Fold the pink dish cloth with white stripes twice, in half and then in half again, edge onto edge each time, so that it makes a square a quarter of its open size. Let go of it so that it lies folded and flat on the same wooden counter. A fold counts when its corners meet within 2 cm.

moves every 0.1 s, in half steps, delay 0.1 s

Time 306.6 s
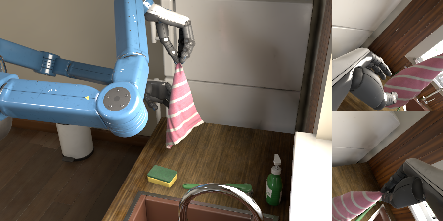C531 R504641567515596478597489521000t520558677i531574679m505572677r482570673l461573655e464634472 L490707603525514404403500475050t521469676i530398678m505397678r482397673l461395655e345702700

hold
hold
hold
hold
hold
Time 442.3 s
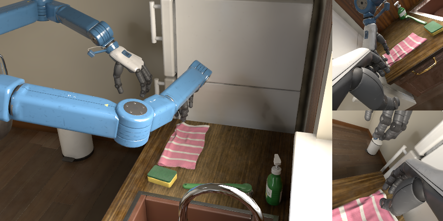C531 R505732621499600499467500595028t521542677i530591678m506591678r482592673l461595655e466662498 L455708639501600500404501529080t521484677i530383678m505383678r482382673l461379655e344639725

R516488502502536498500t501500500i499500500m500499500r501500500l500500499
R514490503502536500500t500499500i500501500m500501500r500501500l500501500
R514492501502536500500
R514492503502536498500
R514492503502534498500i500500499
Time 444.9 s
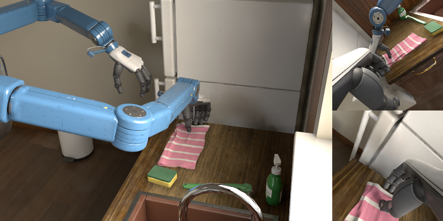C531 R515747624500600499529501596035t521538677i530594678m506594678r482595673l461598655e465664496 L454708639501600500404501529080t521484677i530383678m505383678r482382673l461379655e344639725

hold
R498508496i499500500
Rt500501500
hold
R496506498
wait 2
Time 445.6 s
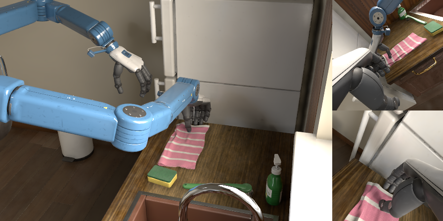C531 R515747624500600498529502596034t521538677i529594678m506594678r482595673l461598655e465664496 L455708639501600500404501529080t521484677i530383678m505383678r482382673l461379655e344639725

Rt500502500i501499500m500498500r500497500l500497500
R498506500t500505500i501496500m500495500r500494500l500495500
R498506502l500494500
R498506504t500505500i500496500m500495500r500494500l500494500
R501506506t500505500i500496500m500495500r500494500l500494500
R501506506t501500500i500496500m500495500r500494500l500494500
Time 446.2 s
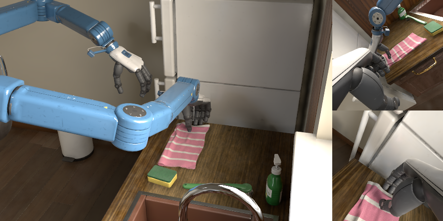C531 R515747625500600498529502596026t521541677i530589678m506588678r482587673l461590655e465664497 L455708639501600500404501529080t521484677i530383678m505383678r482382673l461379655e344639725

R499506506i500496500m500495500r500494500l500494500
R499506506i500496500m500495500r500494500l500494500
R499506506t500501500i500496500m500495500r500494500l500494500
R499506506i500496500m500495500r500494500l501494500
R499506506i500496500m500495500r500494499l501494500
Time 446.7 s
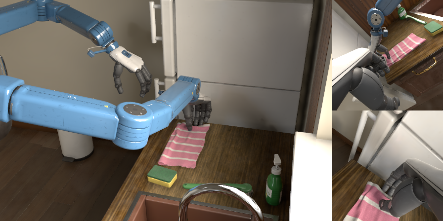C531 R516747627500600498529502596022t521539677i530583678m506581678r482579673l460581655e465664499 L455708639501600500404501529080t521484677i530383678m505383678r482382673l461379655e344639725

R499506506i500495500m500495500r500494499l500494500
R498506504i500495500m500495500r500495500
Ri500495500m500494500
Ri500495500m500495500
Ri500495500
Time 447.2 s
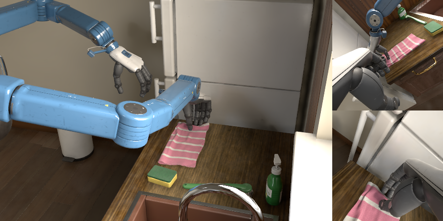C531 R516747628500600498529502596014t520538677i530576678m506572678r482570673l460573655e465664501 L455708639501600500404501529080t521484677i530383678m505383678r482382673l461379655e344639725

Ri500495499
Rt501511498i499498499m500498499
Rt502516497i499497498m500497498
Rt502519496i499496498m500496498
hold
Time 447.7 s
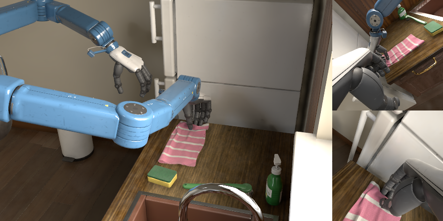C531 R516747628500600498529502596000t521548676i529570677m506568677r482570673l461573655e465664501 L455708639501600500404501529080t521484677i530383678m505383678r482382673l461379655e344639725

hold
Ri500495499
hold
Rt501511497
hold
R498496498i499495498
R496492496502500500500
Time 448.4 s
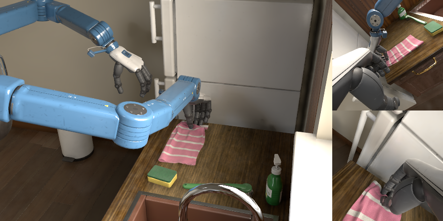C531 R516747628500600498529502596000t521550676i530570678m505568677r482570673l461573655e465664500 L455708639501600500404501529080t521484677i530383678m505383678r482382673l461379655e344639725

R495486492506500499500
R493474487510502497500i500494498
R492464479510502497500
R489466473510500497500
R489472473512500497500
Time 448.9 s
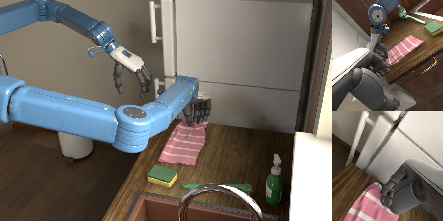C531 R515742625502600505530495595000t521550676i530571678m505568677r482570673l460573655e465663491 L455708639501600500404501529080t521484677i530383678m505383678r482382673l461379655e344639725

R491480475510500499500
R494486482506500499500
R495492492
hold
hold
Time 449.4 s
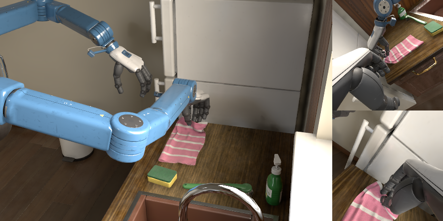C531 R514738621504599511530489595000t521550676i530571678m505568677r482570673l461573655e463663484 L455708639501600500404501529080t521484677i530383678m505383678r482382673l461379655e344639725

hold
R496496498
hold
hold
hold
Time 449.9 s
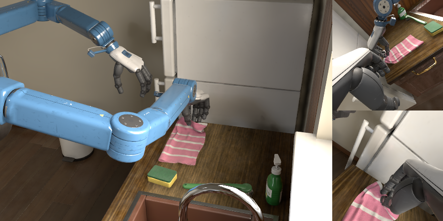C531 R514738621503599511530489595000t521550676i530571678m505568677r482570673l461573655e463663484 L455708639501600500404501529080t521484677i530383678m505383678r482382673l461379655e344639725

R494488482502498500500
R488476461506498497500
R479470430512498497500e480492422
R470472406516498496500e467492397
R471490394518498496500e457500390
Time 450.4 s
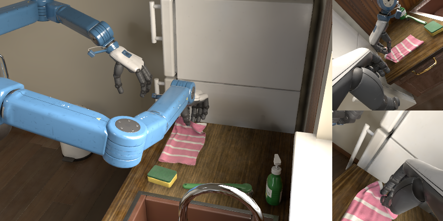C531 R511733611506598517528483594000t521550676i530571678m505568677r482570673l461573655e459661466 L455708639501600500404501529080t521484677i530383678m505383678r482382673l461379655e344639725

R469510395520498496500e449508395 L498498498
R472532398518498496500e446512405
R472544404516500498500e448512421
R476542426510500501500
R483530451
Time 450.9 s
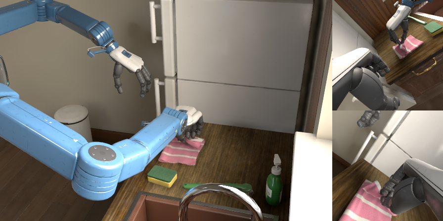C531 R504739584510594532526466590000t521550676i530571678m505568677r482570673l461573655e444662441 L455708639501600500404501529080t521484677i530383678m505383678r482382673l461379655e344639725

R490516477
L496498502
R498498500498500500500 L496498502
hold
hold
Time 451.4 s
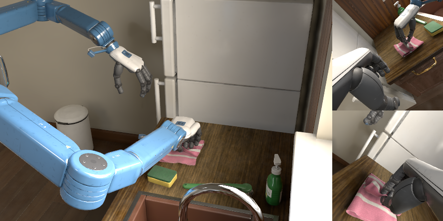C531 R503742580509594533526466590000t521550676i530571678m505568677r482570673l461573655e443662439 L455708639501600500404501529080t521484677i530383678m505383678r482382673l461379655e344639725

hold
hold
L496498500
R496498504
hold
R496496502
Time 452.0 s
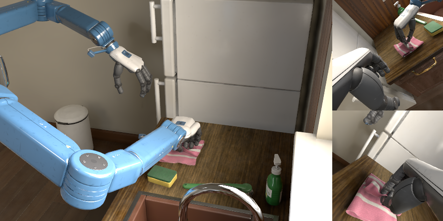C531 R503742580509594533526466590000t521550676i530571678m505568677r482570673l461573655e443662439 L455708639501600500404501529080t521484677i530383678m505383678r482382673l461379655e344639725

hold
hold
hold
R493500495
R493502489
R492502483
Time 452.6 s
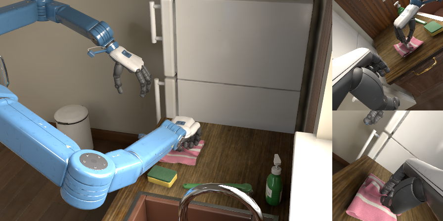C531 R503743579509594533526466590000t521550676i530571678m505568677r482570673l461573655e442662438 L455708639501600500404501529080t521484677i530383678m505383678r482382673l461379655e344639725

R490502481
R490504481
R492502485m501498499
Rt501508499i499498499m500502500r500504500l500503500
Rt500503500i500510501m500510500r500509500l500507500
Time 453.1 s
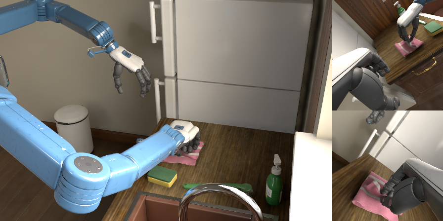C531 R501744574509594533526466590000t521550676i530571678m506568677r482570673l461573655e440662435 L455708639501600500404501529080t521484677i530383678m505383678r482382673l461379655e344639725

R496498502t500500501i500513501m500512500r500513501l500510500
Rt500497501i500514502m500512501r500510500l500507499
Ri500505500m500507501l500507500
Ri500499499m500503500
hold
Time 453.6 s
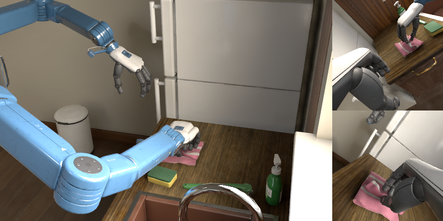C531 R501744575509594533526466590013t521550677i530585679m506583678r482584673l461585655e440662435 L455708639501600500404501529080t521484677i530383678m505383678r482382673l461379655e344639725

R496496500498500500500
R494498499486500503500t500497500i500503500m500503500r500503500l500503500
R494500497475500507500t500499500i500501500m500501500r500501500l500501500
R496498498471500507500t500496500i500504500m500504500r500504500l500504500
R496496496469500507500t500499500i500501500m500501500r500501500l500501500
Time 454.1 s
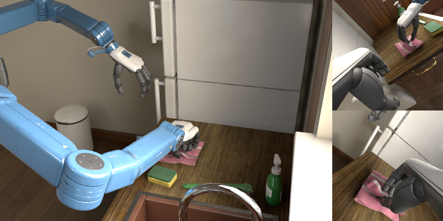C531 R501745573506598521527478594016t521548677i530585678m506585678r482585673l461589655e444659438 L455708639501600500404501529080t521484677i530383678m505383678r482382673l461379655e344639725

R494492497469500509500t500496500i500504500m500504500r500504500l500504500
R491490495469500509500t500496500i500505500m500504500r500505500l500504500e535484545
R485492493467500509500t500496500m500504500
R479492494467500507500
R474492497471500507500
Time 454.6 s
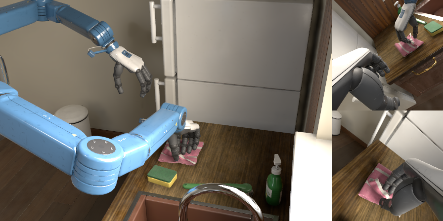C531 R499744570497600492528508596027t521542677i530591678m506591678r482592673l461594655e451655447 L455708639501600500404501529080t521484677i530383678m505383678r482382673l461379655e344639725

R468492499473498507500
R464494498479498506500
R463496496486500503500
R465498495494500503500
R467500495
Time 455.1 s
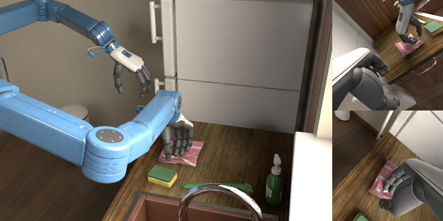C531 R490743567493596474528527592028t521542677i530591678m506591678r482592673l461594655e453654452 L455708639501600500404501529080t521484677i530383678m505383678r482382673l461379655e344639725

R478504496
R486506497
R494506499
Rt500499500m500501500l500501500
R496490502t500496500i500504500m500504500r500504500l500505500
